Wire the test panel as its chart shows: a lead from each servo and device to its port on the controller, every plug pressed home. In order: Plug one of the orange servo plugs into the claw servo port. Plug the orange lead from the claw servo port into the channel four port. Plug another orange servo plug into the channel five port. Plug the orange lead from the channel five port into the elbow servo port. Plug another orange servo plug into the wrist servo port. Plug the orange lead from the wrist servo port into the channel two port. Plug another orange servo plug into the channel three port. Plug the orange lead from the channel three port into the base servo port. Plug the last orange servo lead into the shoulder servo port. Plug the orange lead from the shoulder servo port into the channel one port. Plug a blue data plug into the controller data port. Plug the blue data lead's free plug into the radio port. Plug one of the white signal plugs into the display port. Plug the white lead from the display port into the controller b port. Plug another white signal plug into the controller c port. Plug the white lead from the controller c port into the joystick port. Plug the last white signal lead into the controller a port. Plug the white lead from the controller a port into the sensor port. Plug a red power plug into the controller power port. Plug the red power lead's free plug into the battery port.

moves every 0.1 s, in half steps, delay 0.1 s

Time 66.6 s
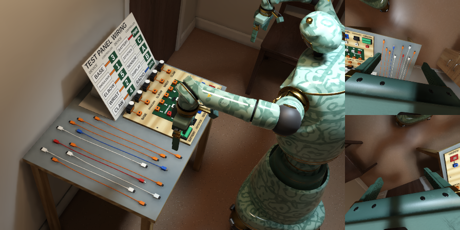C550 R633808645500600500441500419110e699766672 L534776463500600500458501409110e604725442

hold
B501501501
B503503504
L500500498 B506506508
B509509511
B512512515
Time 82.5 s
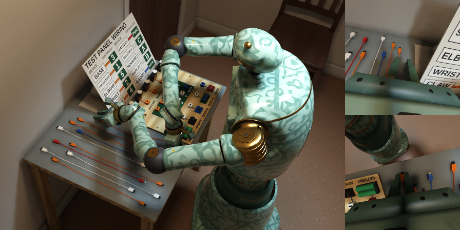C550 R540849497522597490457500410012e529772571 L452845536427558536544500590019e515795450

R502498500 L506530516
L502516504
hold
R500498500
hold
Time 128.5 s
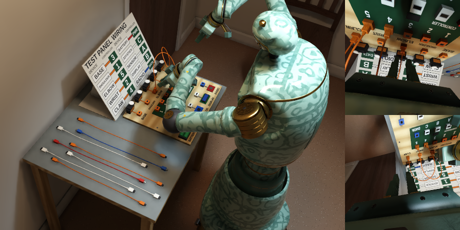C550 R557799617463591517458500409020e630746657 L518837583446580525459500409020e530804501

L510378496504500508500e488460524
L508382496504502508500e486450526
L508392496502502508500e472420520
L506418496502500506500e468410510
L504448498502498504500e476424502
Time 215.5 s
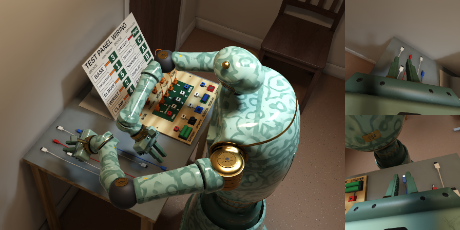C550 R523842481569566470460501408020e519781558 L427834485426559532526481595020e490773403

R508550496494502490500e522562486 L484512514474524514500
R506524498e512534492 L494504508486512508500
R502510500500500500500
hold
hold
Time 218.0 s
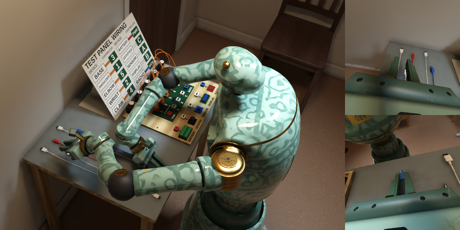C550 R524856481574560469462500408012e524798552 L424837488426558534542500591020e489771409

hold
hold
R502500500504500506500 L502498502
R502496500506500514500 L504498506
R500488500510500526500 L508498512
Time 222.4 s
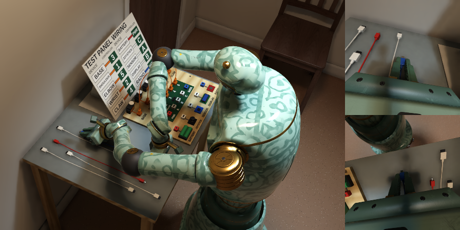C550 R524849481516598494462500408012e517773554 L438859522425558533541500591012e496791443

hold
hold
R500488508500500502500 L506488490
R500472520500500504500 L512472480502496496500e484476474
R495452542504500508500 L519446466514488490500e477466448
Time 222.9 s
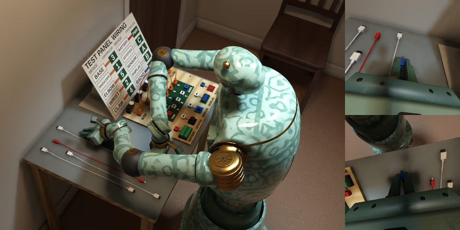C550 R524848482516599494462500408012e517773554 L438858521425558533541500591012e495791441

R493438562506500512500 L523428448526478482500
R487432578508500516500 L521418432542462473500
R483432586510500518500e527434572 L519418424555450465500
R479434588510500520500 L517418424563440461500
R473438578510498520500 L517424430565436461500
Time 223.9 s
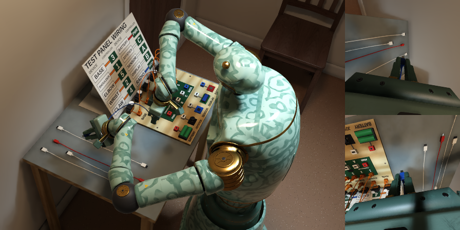C550 R510818513484598506465500406012e528745579 L447823492432568528447428546012e492784405

R438462517508492522500 L518454470570424475500e508514488
R438462517508492522500 L518452470568424475500
R440462517508494524500 L518452470568424475500
R442462515508494524500 L518452468568422477500
R442462515506492522500 L518454468568424479500
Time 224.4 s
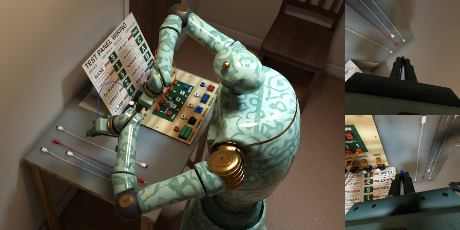C550 R494808518463592512471500404012e530741580 L452810484431569522430445456012e494788401

R444464517506492522500 L518456470566428481500
R448466515506494520500 L516460474560432483500e496490498
R462474509504496516500 L512470480544448487500
R476482506502498512500 L508478486528466492500
R490492504 L504488494514484496500
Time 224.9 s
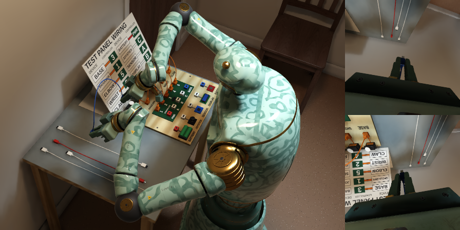C550 R480800522447583513476501403012e531740582 L456800477431571517470494405012e494788400

L502496498
R500500500
hold
hold
B498497499
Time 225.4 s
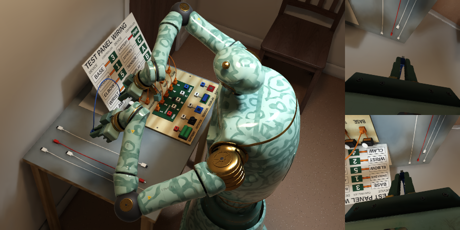C550 R478799522444582513477500403012e531740582 L457799476431571516477500403012e494787400

B495492497
B491486495
B488481493
B484475492
B481470490
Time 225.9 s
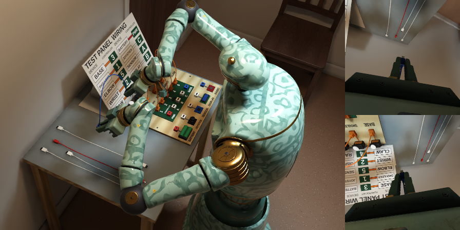C550 R484799530445582515475500403012e537740588 L462799484432571518475500403012e498787406

B478466488
B475462486
B473458485
B471455484
B470454484
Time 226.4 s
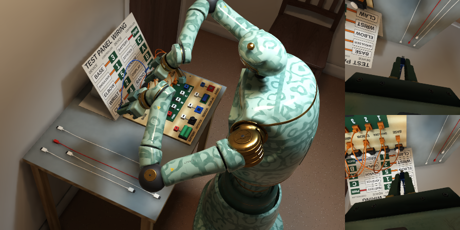C550 R505799552445582517470500405012e559740606 L480799507433571521470500405012e511787427

B468452484
B468451483
B468452483
B469453483
B470453483
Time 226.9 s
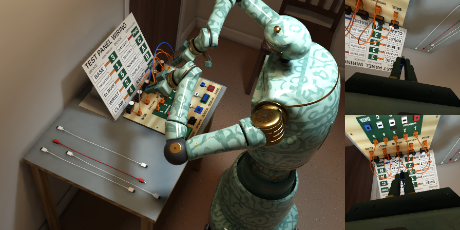C550 R532799579446582520464500407012e590740629 L505799535434571525464500407012e531787453

B471455484
B473458485
B475462487
B478467489
B481471490
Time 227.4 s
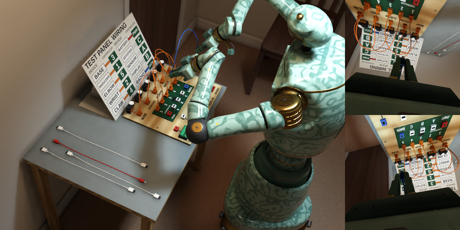C550 R558799601448582523459500409012e619740649 L528799559435571529459500409012e550787476

B485476491
B488481493
B492487496
B496493498
hold
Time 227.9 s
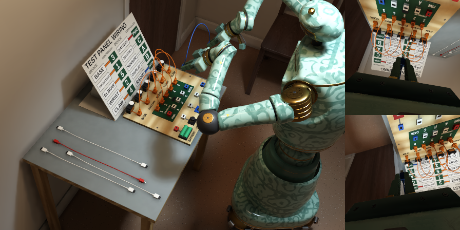C550 R570799610448582525457500410012e634740658 L539798569436571530457500410012e560787487

hold
hold
hold
hold
R494508490 L504504490
R484520480 L508510478498500498500
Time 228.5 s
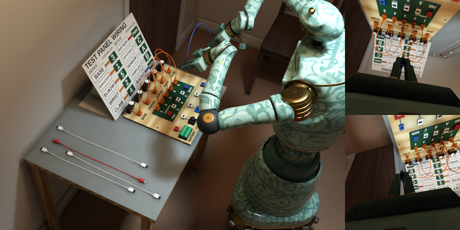C550 R570799611448582525457500410012e635740658 L539799570436571530457500410012e560787488

R471536464502500502500 L513520462498498494500
R461548451 L517528448498498492500
R453558443500498504500 L519534440496500492500
R453566443500498504500 L519536438496498492500
R459576455502498504500 L517540448496498490500
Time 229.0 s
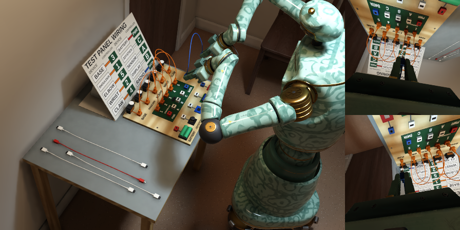C550 R561809601448581525457500410012e624747648 L543805559439574529458500409012e563789477

R464582471 L513542462494498490500
R472590490 L508542476494498490500
R480594502 L506540486496498490500
R486588506 L504532492496498492500
R492572504500498502500 L502520496
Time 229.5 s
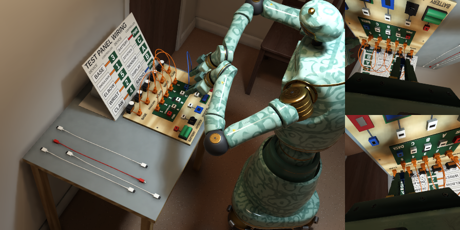C550 R552832595447580526457501410012e616764639 L546816549446580524459500409012e567792467

R498550504 L502510498498500498500
R502528502 L502502500500500498500
R502512500
R502504500
hold
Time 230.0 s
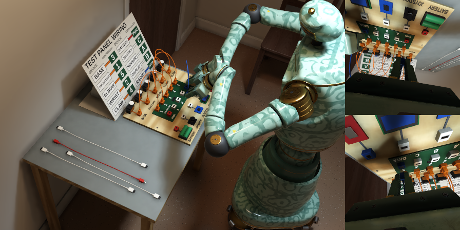C550 R550844595446580525458500409012e616773638 L546819549448582523460500408012e567792467

hold
hold
hold
R500498500
L502500500
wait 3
R498504500
R496510500
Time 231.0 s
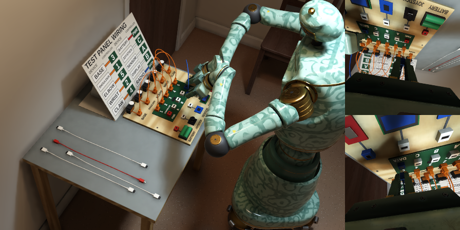C550 R550844595446580525458500409012e616773638 L546819549448582523460500408012e567793467

R498510500
R500508500
R500506500
R500506500
R502508500
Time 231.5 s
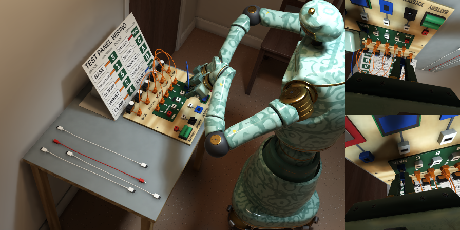C550 R550847595446580525458500409012e616775637 L546819549448582523460500408012e567792467

R502510500
R502514500e498502496
R504516500
R504520500
R504520500
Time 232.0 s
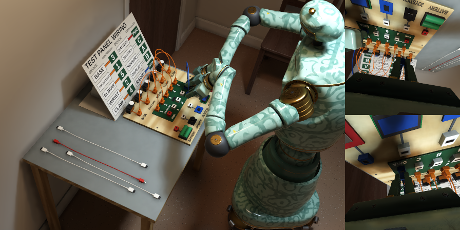C550 R550848595445579526458500409012e616775637 L546819549448582523460500408012e567793467

R502518500
hold
hold
hold
R502506500
R502502500498500496510
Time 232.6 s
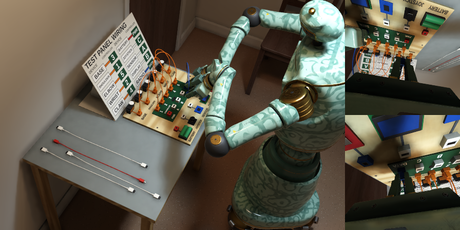C550 R550849595445579526458500409012e616776636 L546819549448582523460500408012e567793467

R502500500498500498508
hold
L502498500
R502498498
R508488496
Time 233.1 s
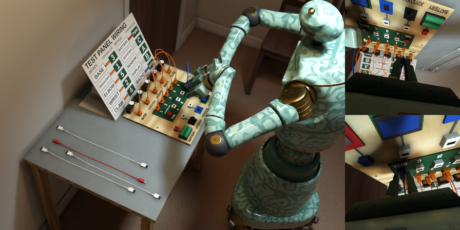C550 R550849595445580525458500409020e616776637 L546819549448582523460500408012e567793467

R516474494500500498500
R528450498498500496500
R538428505496500494500
R542408517494502488500e517424540
R542396529494502484500
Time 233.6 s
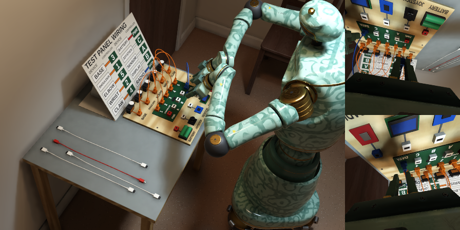C550 R557837595448582523458499409020e617769641 L546819549448582523460500408012e567793467

R541392535492500482500 L502498502
R543396539492500480500 L504500506
R543410549494500482500 L514502524
R541428561496502488500 L525504546
R541450575496502492500 L539506575
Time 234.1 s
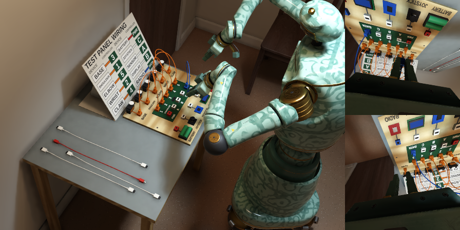C550 R568811606461590518458500409020e627749654 L548819553448582523460500408012e566793470

R541468583 L551506597
R543476589 L556508607
R541478589 L556508607
R541478589 L558508609e512508622
R541480587 L556510605502502502500e524510614
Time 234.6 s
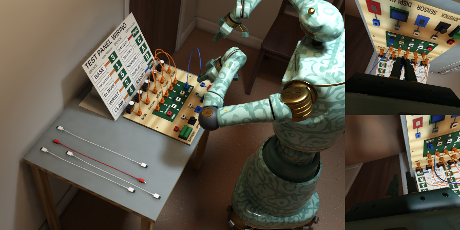C550 R579803628463591517458499409020e647746669 L561822579448582522460499408012e563795499

R539480583 L553516601e532512602
R533482570 L543528589
R523488550 L523554564
R516494528 L505578540
R506496510 L494588520
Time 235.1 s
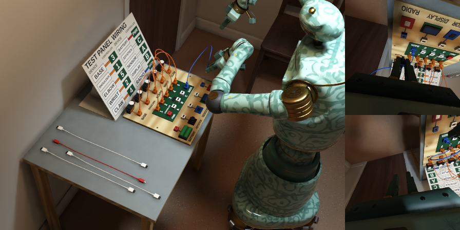C550 R587799646463591516458499409020e666748678 L572831602447582522460499408012e572799524

R502498502 L492582508
L494560502
L496536498
L498516496
hold
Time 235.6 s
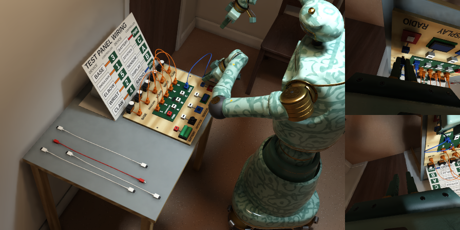C550 R588799647463591517458500409020e668748678 L571847604447582523460500408012e576806523

hold
hold
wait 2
L502506496
L504510492
L502510494
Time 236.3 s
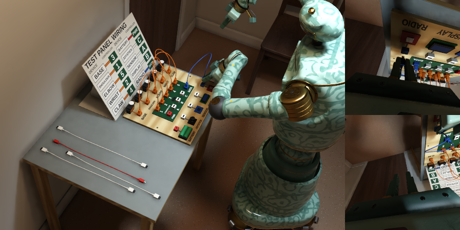C550 R588799647463591517458500409020e668748678 L571848603447582523460500408012e576806522

L500508498
L500508500
L502508500
L502508498
L500510500
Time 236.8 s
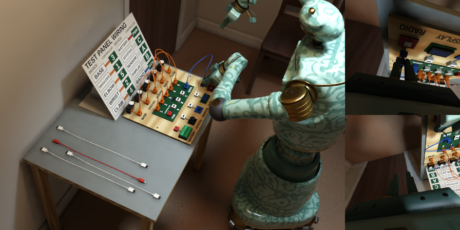C550 R588799647463591517458500409020e668748678 L571850602447582523460500408012e576807521

L500512498
L500518498
L500520498
L500520498
L500518498e496498502
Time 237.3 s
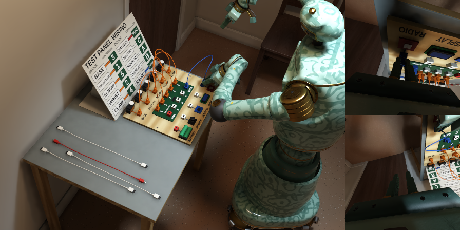C550 R588799646463591517458500409020e668748678 L571852602446581524460500409012e577808521

L500514498e496496502
hold
hold
L502508500
L504502500498500496510
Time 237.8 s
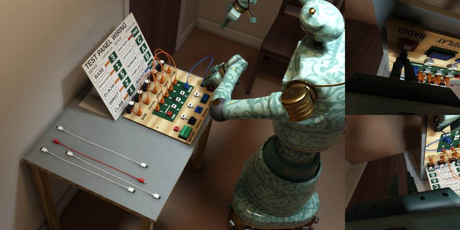C550 R588799646463591517458500409020e668748678 L571852602446581524460500408012e576808521

L504500500498500496508
hold
hold
L502498498
L508488496
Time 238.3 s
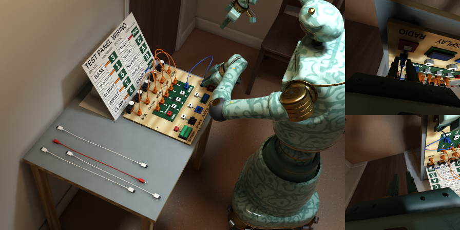C550 R588799647463591517458500409020e668748678 L572852602448582523460500408020e576808521

L514474494
L522448490500500502500
L526422488502500504500e496490508
L522400490502500506500e492480516
L516386494502500508500e490470524
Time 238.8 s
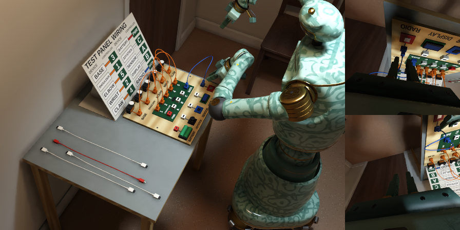C550 R588799647463591517458500409020e668748678 L576839600447581524459500409020e576807522

L512378496504502508500e472430530
L510380496504502508500e448370529
L508382496502500508500e446330525
L506394494502500508500e464330517
L506420494e482366508
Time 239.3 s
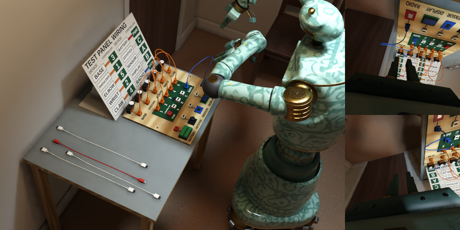C550 R587799647463591517458500409020e668748678 L579808599441576528458500409020e567782528

L504448496500500502500e494408502
R500498500 L500472498
hold
hold
hold
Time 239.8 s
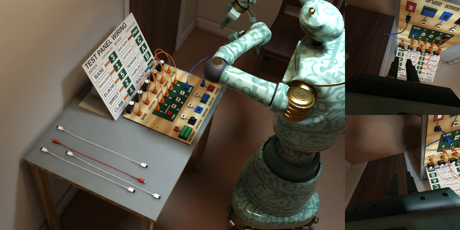C550 R588799647463591517458500409020e668748678 L579798599440575528457500410020e564761529

hold
B502502501
B504504502
B505506503
B507509504
B510511505
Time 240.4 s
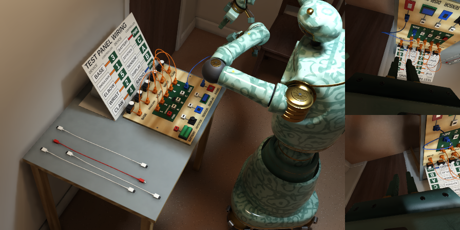C550 R585799645463591517458500409020e665748677 L577799597440575528458500409020e563761528

L500500498 B511513506
B513515506
B515517507
B516519509
B518521509
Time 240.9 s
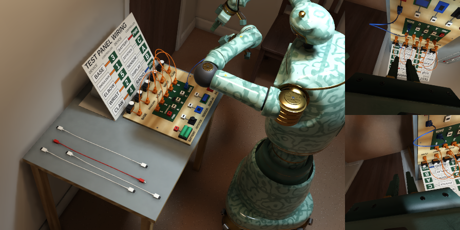C550 R574799639463591516460500408020e653748673 L567798591439575527460500408020e554761521

B519522510
B520524511
B521526511
B523527511
B523527512
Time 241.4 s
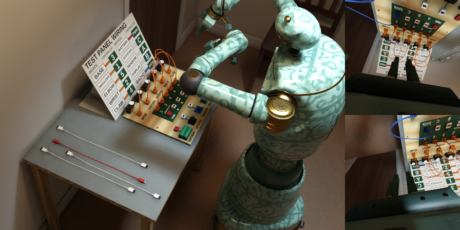C550 R556799628462591514464500407020e633748665 L551798580438575524463500407020e540761509

B524528513
B525529513
B525529513
B525530513
B525530513
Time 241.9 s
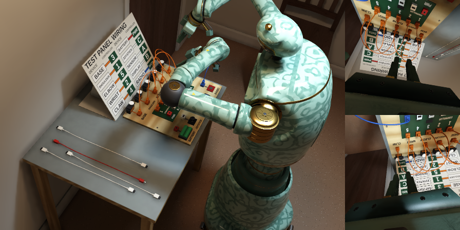C550 R533799613462591513468500405020e609748654 L531799565437575521468500405020e524761494

B525530513
B525530513
B525529513
B525529513
B524528512
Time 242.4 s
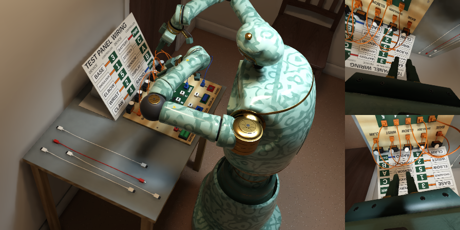C550 R511799597461591511473500404020e585748641 L511799548436575518472500404020e507761477

B522527512
B522526512
B521524511
B519523510
B518522509
